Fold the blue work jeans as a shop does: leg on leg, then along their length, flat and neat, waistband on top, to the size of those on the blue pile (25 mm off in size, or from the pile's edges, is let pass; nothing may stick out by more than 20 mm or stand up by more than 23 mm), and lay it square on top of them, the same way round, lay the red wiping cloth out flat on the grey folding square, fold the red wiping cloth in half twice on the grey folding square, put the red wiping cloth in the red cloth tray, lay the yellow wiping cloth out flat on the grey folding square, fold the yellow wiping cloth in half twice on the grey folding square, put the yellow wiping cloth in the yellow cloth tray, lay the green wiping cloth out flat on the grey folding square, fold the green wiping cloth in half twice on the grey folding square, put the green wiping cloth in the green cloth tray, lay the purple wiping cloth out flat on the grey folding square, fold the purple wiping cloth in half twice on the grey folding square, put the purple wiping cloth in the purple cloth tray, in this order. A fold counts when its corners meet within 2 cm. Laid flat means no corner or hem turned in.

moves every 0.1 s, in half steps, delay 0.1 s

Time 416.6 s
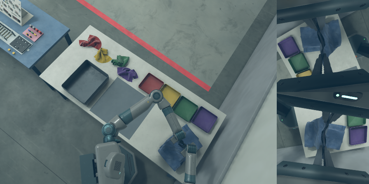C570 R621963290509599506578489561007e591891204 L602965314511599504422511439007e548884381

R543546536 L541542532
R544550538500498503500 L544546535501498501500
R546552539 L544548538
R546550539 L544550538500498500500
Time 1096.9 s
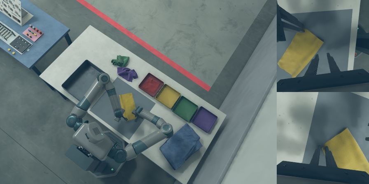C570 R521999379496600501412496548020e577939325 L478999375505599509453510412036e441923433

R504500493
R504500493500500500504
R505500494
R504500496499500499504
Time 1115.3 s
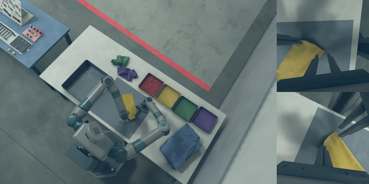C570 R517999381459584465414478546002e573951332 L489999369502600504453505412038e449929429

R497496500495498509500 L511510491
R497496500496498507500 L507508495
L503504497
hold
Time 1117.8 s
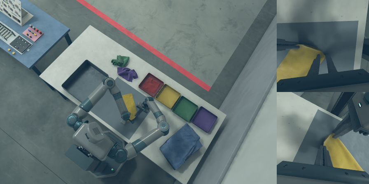C570 R517999381455581462415474546002e572955333 L492999369502600504453504412025e452935428

L499504507
L497504506499500501497
hold
L497506503
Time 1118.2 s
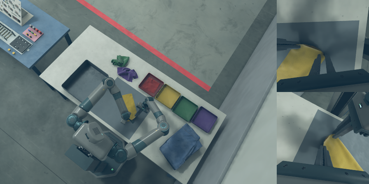C570 R517999381455581462415474546002e572955333 L492999369502600503453504412019e451935428

hold
hold
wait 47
L497506503500500500497
hold
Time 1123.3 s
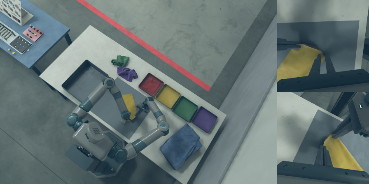C570 R517999381455581462415474546002e572955333 L492999370502600503453504412018e451935428

L499506501500500500497
hold
L497506503
L499506504501498501497
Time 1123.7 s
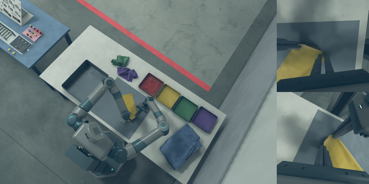C570 R516999382455581462415474546002e572955333 L493999370502600503452504412013e451935428

hold
L499506504500500500497
L499506504500500500500
L497506503499500501505
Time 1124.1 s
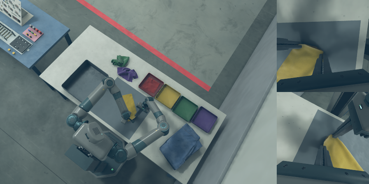C570 R516999381455581462415474546002e572955333 L493999370502600504453504412004e451935428

hold
hold
hold
hold
L497506503500500500497
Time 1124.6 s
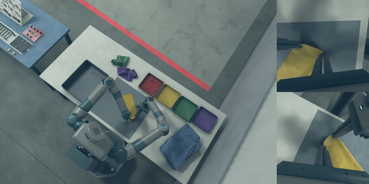C570 R517999381455581462415474546002e572955333 L493999371502600503453504412008e450935429

L499504504e501498499
L499504504
L500504506
hold
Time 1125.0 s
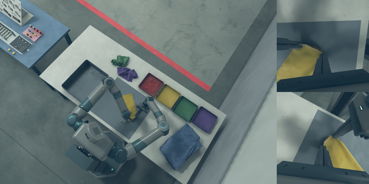C570 R517999382455581462415474546002e572954333 L493999371502600503453504412002e450934429

L500504506
hold
hold
hold
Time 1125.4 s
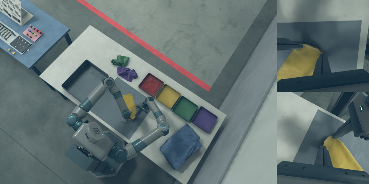C570 R517999382455581462415474546002e572954333 L494999372502600503453503412002e450934429

hold
R497498500503502500500 L496500502501498499500
R497496500507504498500 L497496503503498497500
R497492503513508498500 L496488504503498494500
R496488504517512496500 L496480504504498490500
R495484506521516495500e526476459 L495472506504496487500
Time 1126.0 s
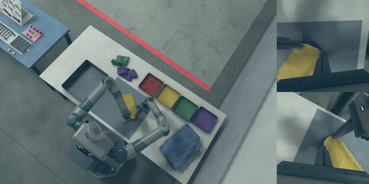C570 R517999382455582465416473547002e574954331 L494999372503600504453505412002e450934429

R493482507525518493500 L493468507505494486500
R493480507527520495500 L493466507506494484500
R493478507525520493500 L493466507505494483500
R496476507515520492500 L493464507502490483500
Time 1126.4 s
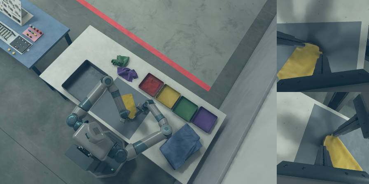C570 R516999383455587479419470551002e578950324 L493999373510599506456510411002e447931430

R496472510504520490500 L492464509499486486500
R495472512494522489500 L491464513497482486500
R492468515488522489500 L489464517494478486500
R491466519487522488500e483462533 L490464520492476485500
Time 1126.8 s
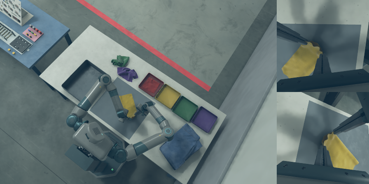C570 R516999384458590489424471558002e580946320 L492999375518598508463514408002e443928433

R490464520487524488500 L490464520489474485500
R491462522485524487500 L493464523489472485500e440494530
R490464523485526487500 L491466524489472485500
R491468524484528485500 L491466527488468486500
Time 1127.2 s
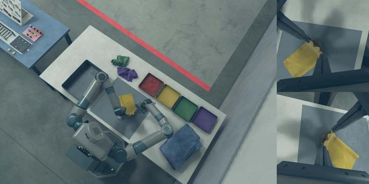C570 R515999387462592487430480569002e578939325 L491999378525597506477512403002e434928438

R489470527482530487500 L491468530485466489500
R489470530482534487500 L490470534484462491500
R487472532480538487500 L488472537483460492500
R489472533481538485500e464470548 L488472537483460492500
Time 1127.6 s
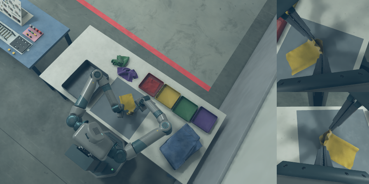C570 R514999392466593484441492580002e574934331 L490999383530595504495505400002e424927443

R487476529481536488500 L487474535481464494500
R488480525485530489500 L489480527484470494500
R492486517490522493500 L491486519488478495500
R496492510494514495500 L493490510
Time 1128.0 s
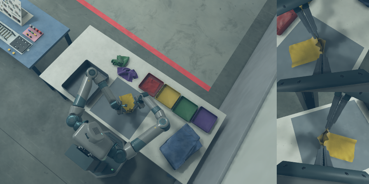C570 R512999397469593481458504591002e569930338 L489999388533594501515496401002e413928447

hold
hold
L500498500500498500500
hold
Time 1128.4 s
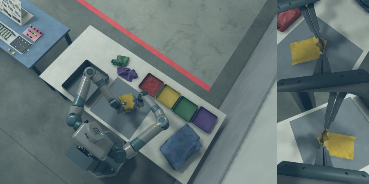C570 R512999398470593481464508593002e567929339 L488999390534594500520493402002e410929447

hold
hold
R499498499
B501502500
B508510499
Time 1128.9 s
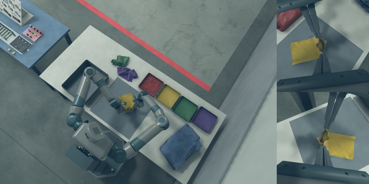C570 R512999398470593481464507593002e567929339 L488999390534594500521493403002e410929447

B517522499
B526533498
B529538498
B528535498
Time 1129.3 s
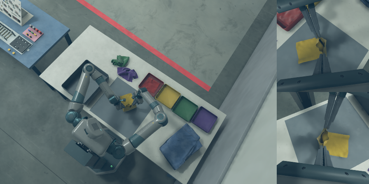C570 R509999410470593481464507593002e564929349 L485999401534594500521493402002e407929457

B521526499
B510513499
hold
hold
